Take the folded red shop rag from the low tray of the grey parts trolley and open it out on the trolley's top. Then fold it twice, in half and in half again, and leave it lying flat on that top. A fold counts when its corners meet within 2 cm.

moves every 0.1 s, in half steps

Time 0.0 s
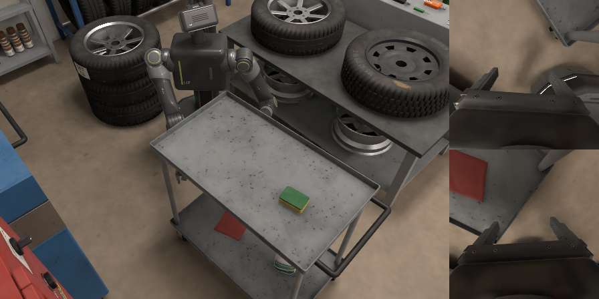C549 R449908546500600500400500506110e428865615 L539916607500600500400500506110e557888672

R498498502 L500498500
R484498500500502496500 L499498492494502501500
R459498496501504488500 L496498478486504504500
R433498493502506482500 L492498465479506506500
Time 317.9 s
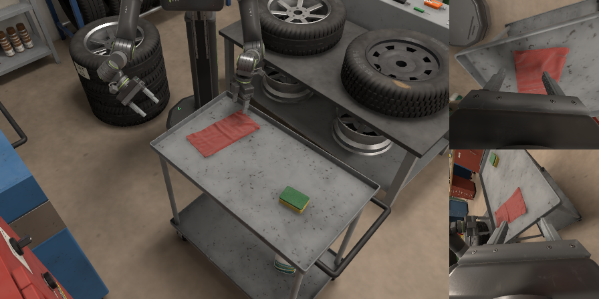C549 R423767536570563468429564472070e381755624 L512790561487598489545496411079e531767633

R481488506505508493500
hold
hold
hold
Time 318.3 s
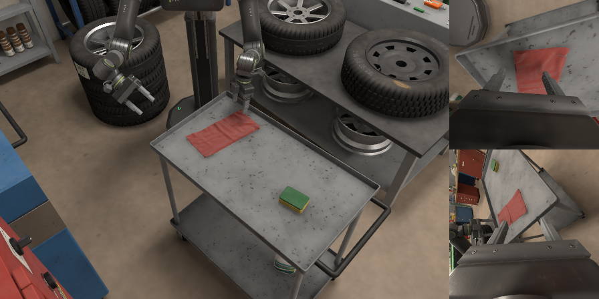C549 R419765536571562466430568478070e379755625 L512791561487599489545496411079e531767633

hold
hold
hold
R502500502
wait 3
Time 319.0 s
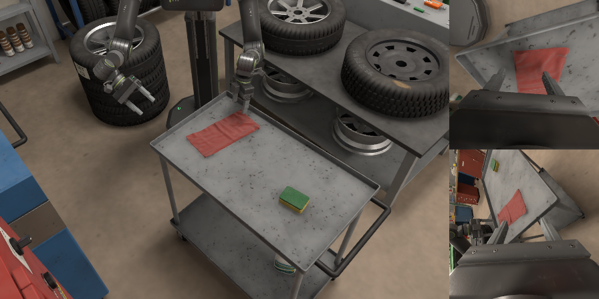C549 R420766536571562466430568478070e379755625 L512791561487599489545496411079e531767633

L503504506502498500460
L503508510502496498460
L505510511502494496460
L504510514504494496500
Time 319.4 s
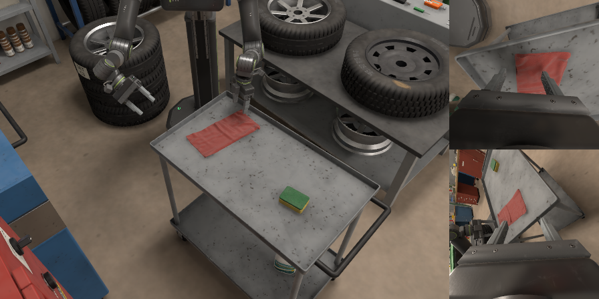C549 R420766536571562466430568478070e379755625 L512792563489599490547496412076e530768634

L506512513506494495460
L506514515506494497460
L506514515504492498461
L506514515504492496500
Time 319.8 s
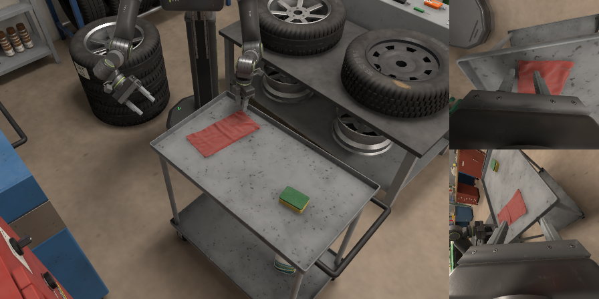C549 R419766536571562466430568478070e379755625 L514795565492599493552498415039e529769636

L504512514504494496500
L504510514504494496500
L505510511504494496500
L505510509504496498500
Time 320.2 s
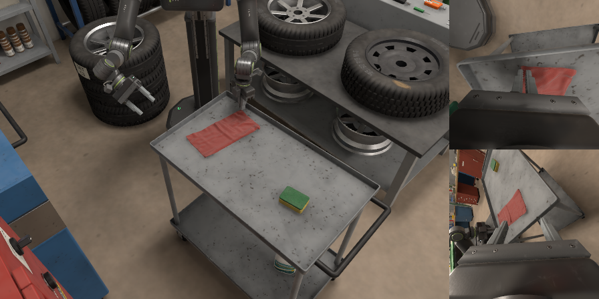C549 R419766536571562466430568478070e379755625 L515798568495600496556499417005e528770638

L502508504
L500506500
L500508496
L500508496
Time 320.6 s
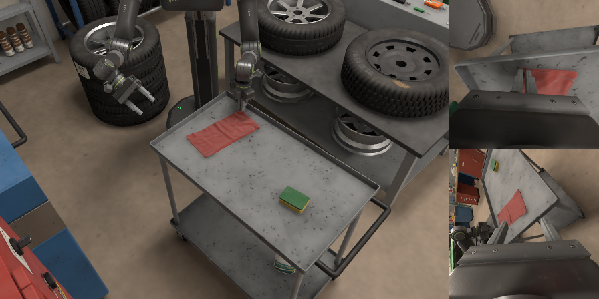C549 R419766536571562466430568478070e379755625 L515801568496600497557500418005e527770638

L500508496
L500508496
L500508498
L500506498
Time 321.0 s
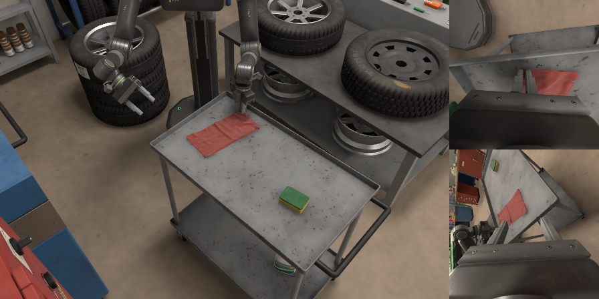C549 R419766536571562466430568478070e379755625 L515803566496600497557500418005e527770638

L500504500
L500500500
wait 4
L502498502
hold
hold
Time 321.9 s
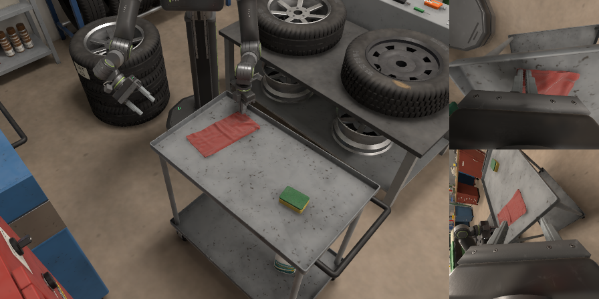C549 R419766536571562466430568478070e379755625 L515803566496600497557500417005e527770637

hold
L500500502
L500502502
L500504502
hold
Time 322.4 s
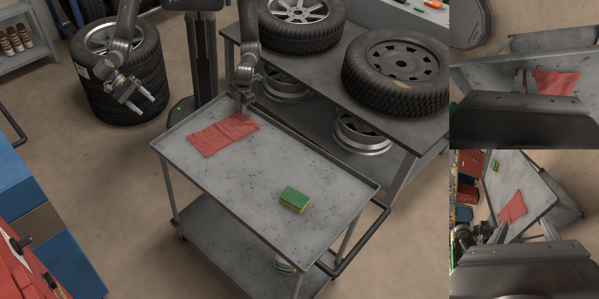C549 R419766536571562466430568478070e379755625 L515804566496600497557500418005e527770638

L500502502
L500504502
L500504502
L500504502
hold
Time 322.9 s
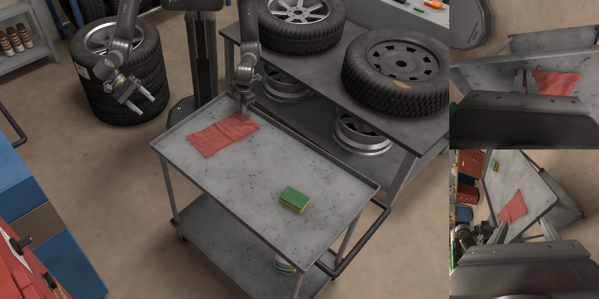C549 R419766536571562466430568478070e379755625 L515804566496600496556499417005e527770638

hold
hold
hold
L500502502
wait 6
L500504502
hold
hold
L500502502
hold
hold
hold
hold
hold
L500490504
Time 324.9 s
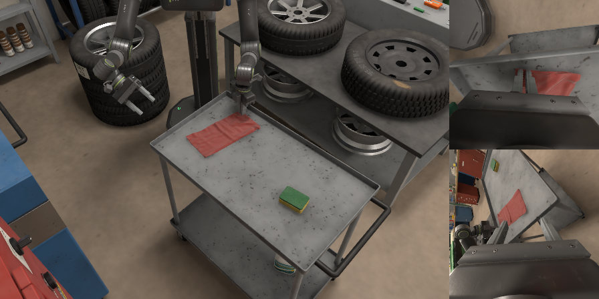C549 R419766536571562466430568478070e379755625 L515804566496600496556499417005e527770638

L500476502500500500506
L498462496498506500500
L495454489494512501519
L490458479492520501500
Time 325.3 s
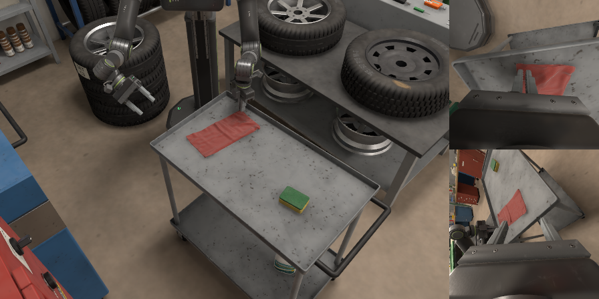C549 R420766536571562466430568478070e379755625 L514797565495600495553498415008e528769635

L487468473490528501531
L485474472488532501500
L485474472488532501515
L485474473488530501500
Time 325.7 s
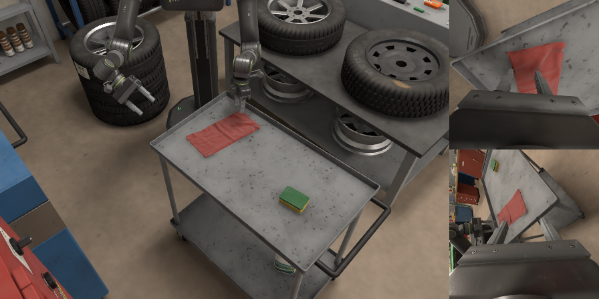C549 R419766536571562466430568478070e379755625 L511791558492599488532491406052e527767631

L487474473490528501508
L487478477492524501500
L490482483492518501500
L495490492494510501500
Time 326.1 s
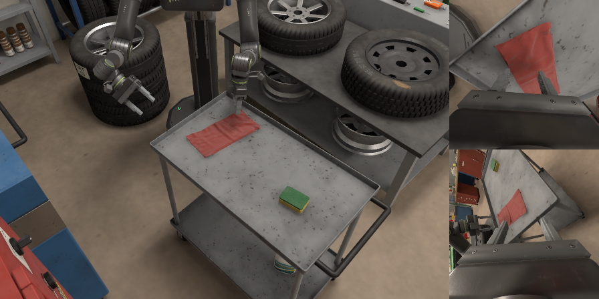C549 R419766536571562466430568478070e379755625 L508786553489598483514485402060e526765627

hold
L500498502
hold
L498498500500502500500
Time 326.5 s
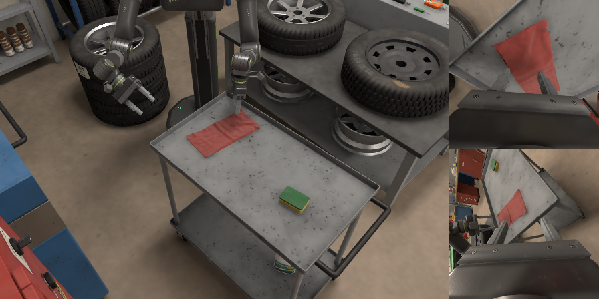C549 R419766536571562466430568478070e379755625 L508786552489598482512484402060e526765627

L489496493502508498500
L480494484501516494495
L469490475499522490500
L464490470499526488493
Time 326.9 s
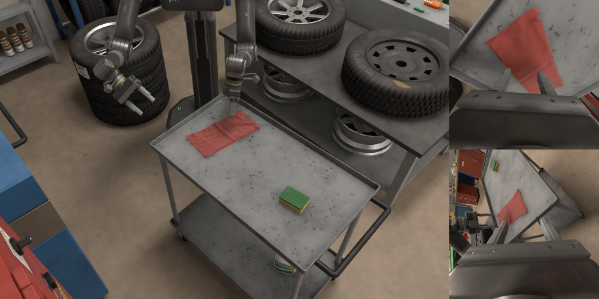C549 R420766536571562466430568478070e379755625 L504785549491598484501484401058e521763622

L462488466500530486500
L460488464500530486497
L460486464498530486500
L460486466498530486497
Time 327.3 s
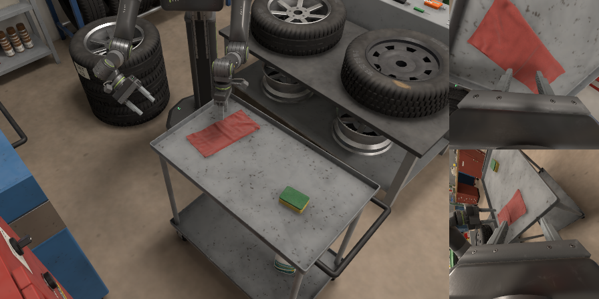C549 R419766536571562466430568478070e379755625 L494782539499599485473485405047e511756614

L462488466501530488500
L462488464501530488497
L462488466498530486500
L460488466498532486497
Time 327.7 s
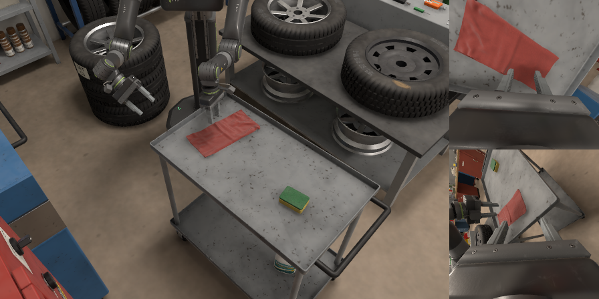C549 R419766536571562466430568478070e379755625 L484780531506599485450490414041e503749607

L460486464501532488500
L462486464499530488497
L462488466499530488500
L464488468499528488500
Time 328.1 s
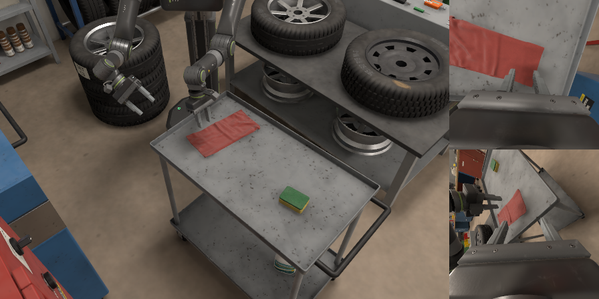C549 R419766536571562466430568478070e379755625 L476778524511598484432495427038e495738600

L471488473499524490500
L478490480499518492500
L489492491500510496500
L498496500500504498497
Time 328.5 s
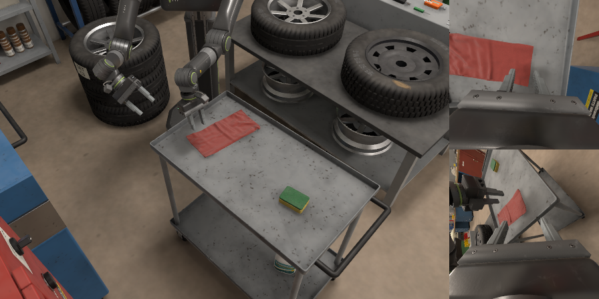C549 R419766536571562466430568478070e379755625 L471776518515597482423500437038e491730596

L502498504498500500497
L502498504498500502497
L504498504
hold
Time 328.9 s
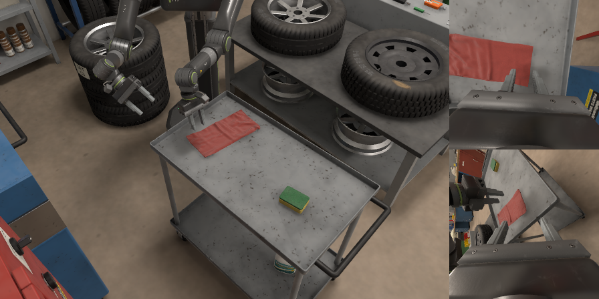C549 R419766536571562466430568478070e379755625 L471776518515597481422500437035e491730597

hold
hold
L502498504
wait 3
R502502504 L504502504
R502514504e501514494 L504516504e499508494
R502532502e501530494 L503534506e499524494
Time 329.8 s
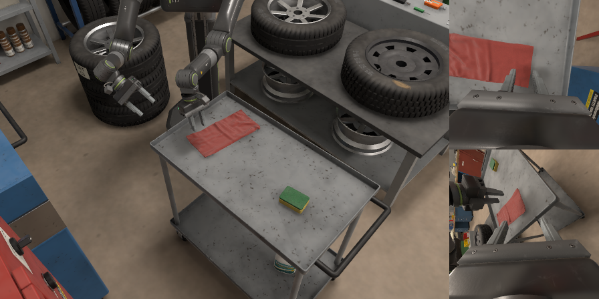C549 R419769537571562466430568478070e379757625 L471779518515597481422500437035e491731597

R502544502e503538494 L502544504e499530494
R502544502e504536496 L502544502e499528494
R502540502e502536496 L502538504e499528494
R502532502e501534494 L502532504e499528494
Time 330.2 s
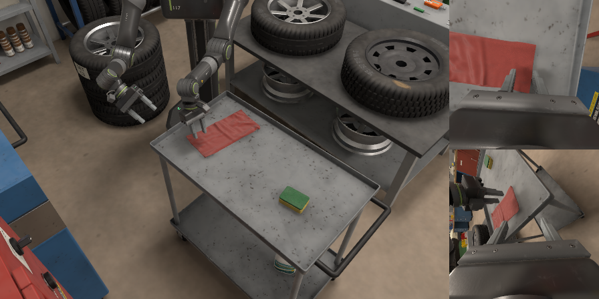C549 R419779536571562466430568478070e379766625 L471789518515597482422500437035e491740597

R502522504e499532490 L502522504e499528494
Re499516490 L502508504e499512494
hold
hold
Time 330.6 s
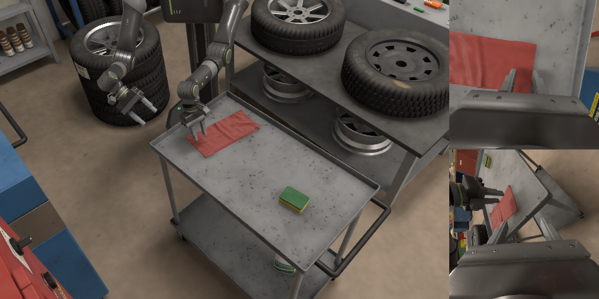C549 R419780536571562466430568478070e379770625 L471791518515597481422500437035e491745596

hold
hold
L502510504
L504522504
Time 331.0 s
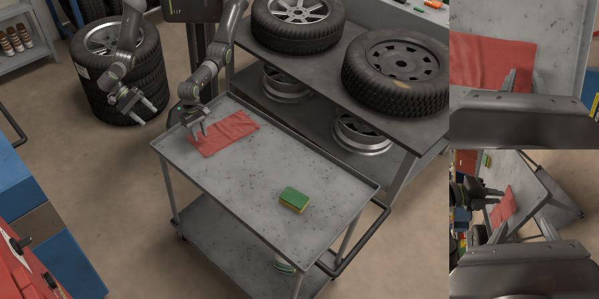C549 R419781536571562466430568478070e379770625 L471793518515597481422500437035e491745597

L507532505500500498500
L507536505
L504532504
L504522504
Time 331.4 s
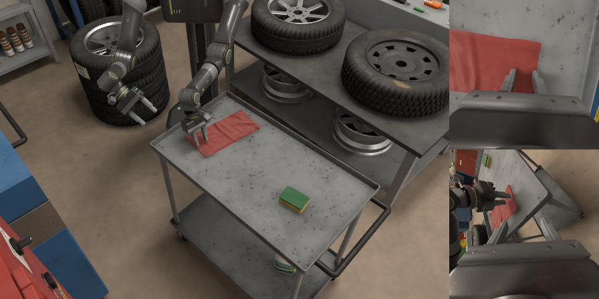C549 R419781536571562466430568478070e379770625 L472801518516597481422500437035e491746597

L504514504
L502512504
L502504504
hold
hold
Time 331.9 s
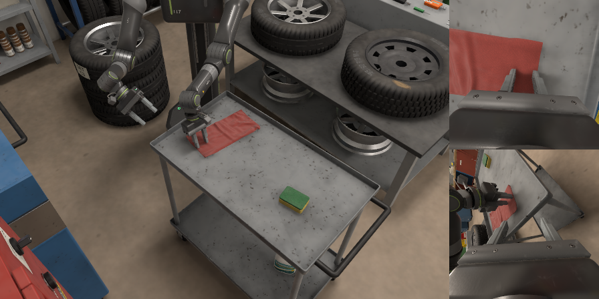C549 R419781536571562466430568478070e379770625 L472803518516597481422500437035e491746597

hold
L502500504
L502504504
L502504504
L503502506
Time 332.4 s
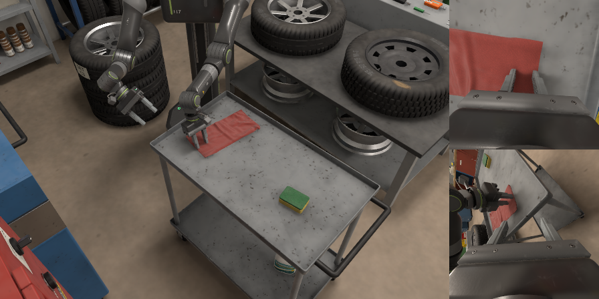C549 R419781537571562466430568478070e379770625 L472804518516597481422500437035e491746597

L503504506
L503504506500500500496
L504504504
L504504504502500500490
L505504506502500500490
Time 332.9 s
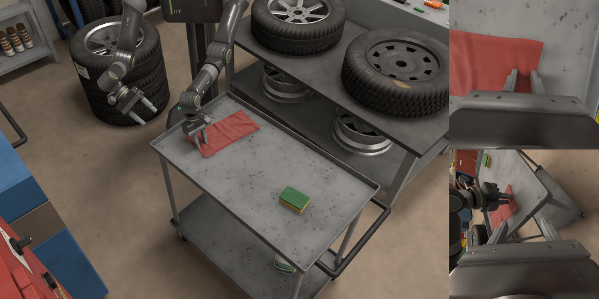C549 R419781537571562466430568478070e379770625 L472804518515597481422500437025e491745597

L505504508500500500497
hold
R502498502 L505504506502500500496
hold
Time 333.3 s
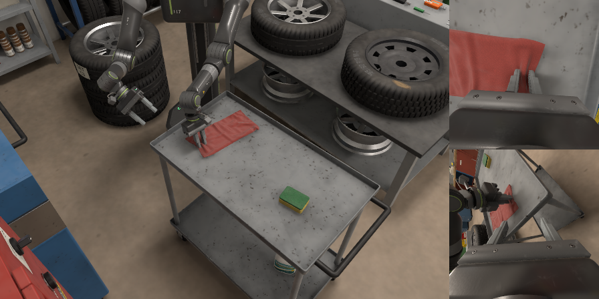C549 R419781537571562466430568478070e379770625 L472804518515597481422500437018e492745597

L503506508500500500495
L505504508
L505504506502500500496
L505506506
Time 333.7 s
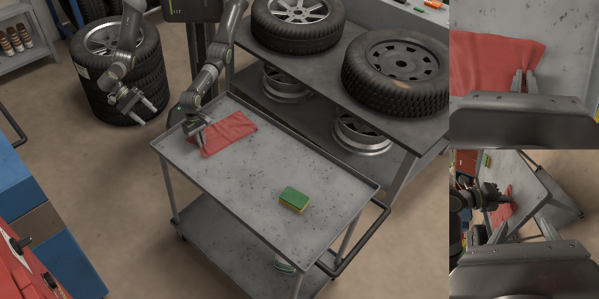C549 R419781537571562466430568478070e379770625 L472804518515597481422499437009e492745597

L503506508502500498497
L505504508
L505504506
L505506506
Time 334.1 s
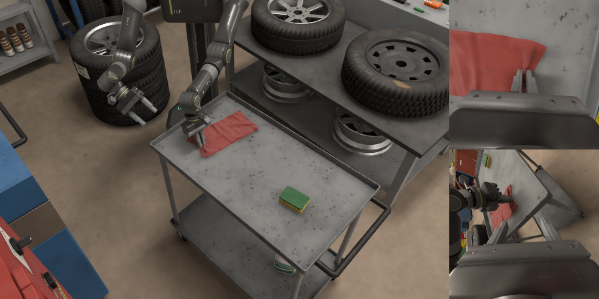C549 R419781536571562466430568478070e379770625 L472804518516597481422500437008e491745596

L503506508
hold
hold
hold
L505498509
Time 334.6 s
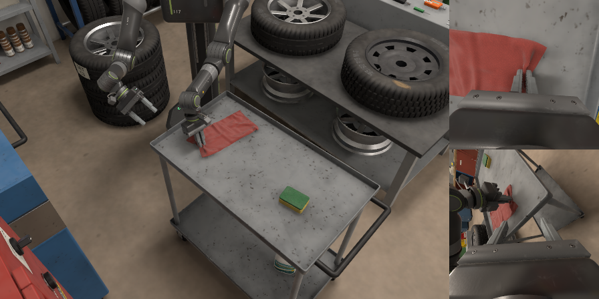C549 R419781536571562466430568478070e379770625 L472804518516597481422500437008e491745596

L509490511
L511480509
L511472509
L511470511
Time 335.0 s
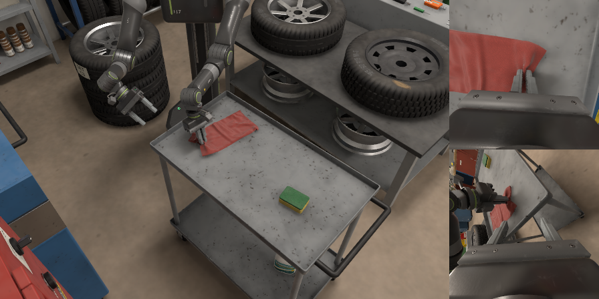C549 R419781536571562466430568478070e379770625 L474799520516597482422501437008e492748598

L513472513500498502500
L513472513
L516476514500500502500
L513480513500500504500
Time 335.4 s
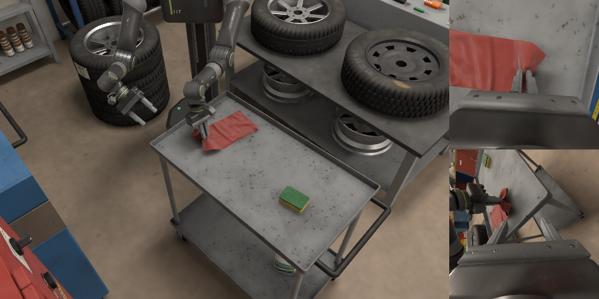C549 R419781536571562466430568478070e379770625 L477794522514597482423499437008e494752600

L511482511
hold
hold
L502498502
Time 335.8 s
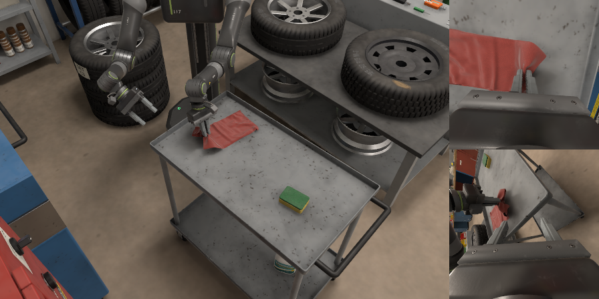C549 R419781536571562466430568478070e379770625 L477792523513597482423499437008e495753600

hold
L502498504
hold
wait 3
L509488507
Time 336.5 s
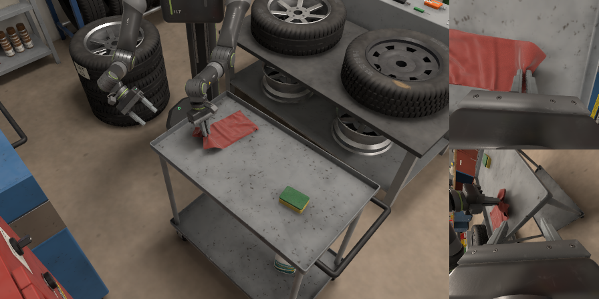C549 R419781536571562466430568478070e379770625 L478792523513597482423499437008e495753600

L517476512496500502500
L524468515494502505500
L528466521492502505500
L531466523491502507500
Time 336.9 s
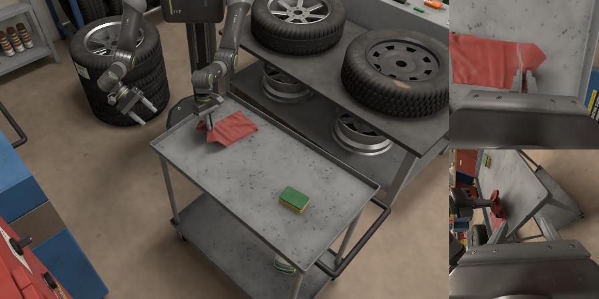C549 R419781536571562466430568478070e379770625 L483785526510597477422493438008e499758603

L533470523491502511500
L537474524491502513500
L539480526489502513500
L539488528489502513500
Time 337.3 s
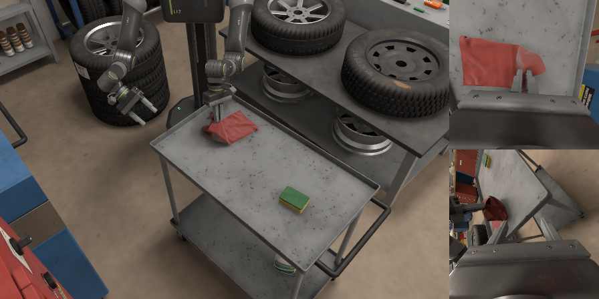C549 R419781536571562466430568478070e379770625 L491780531500595469422480440008e507765608

L539496528490502515500
L539502528490502515500
L539510528490504515500
L537518526489504513500
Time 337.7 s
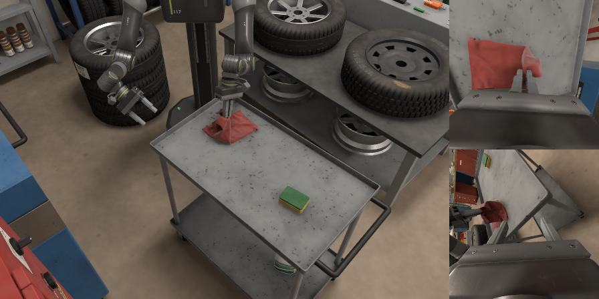C549 R419781536571562466430568478070e379770625 L499782537488592462424467444007e519773615

L535524526491502511500
L531530525493502511500
L528536521493502509500
L526540517495500507500
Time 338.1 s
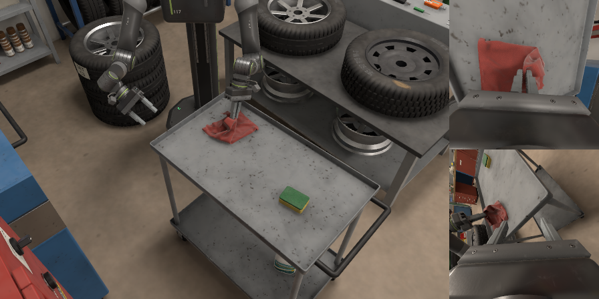C549 R420781536571562466430568478070e379770625 L506789542481588457426458447007e529779625

L522540516497500506500
L515536512496502504500
L511528509
L505514506
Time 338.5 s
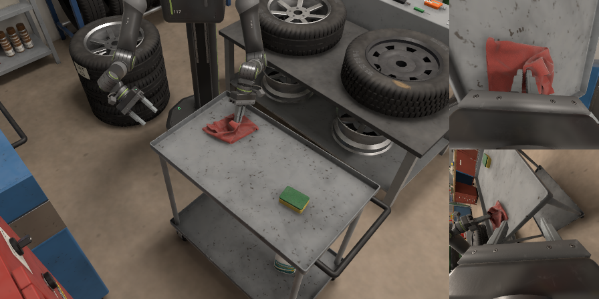C549 R420781536571562466430568478070e379770625 L509796544478587455427455449007e534782632

L500504504
hold
hold
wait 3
L498498500
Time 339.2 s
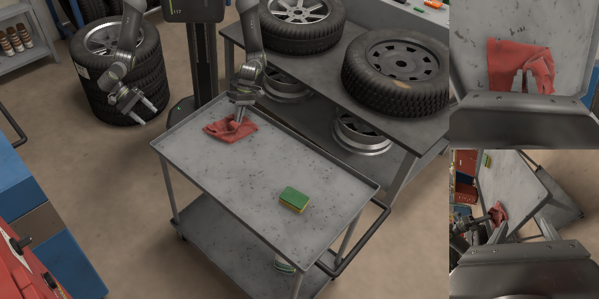C549 R420781536571562466430568478070e379770625 L509797544478587455427455449007e534782633

hold
hold
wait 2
L502502504
L505508506
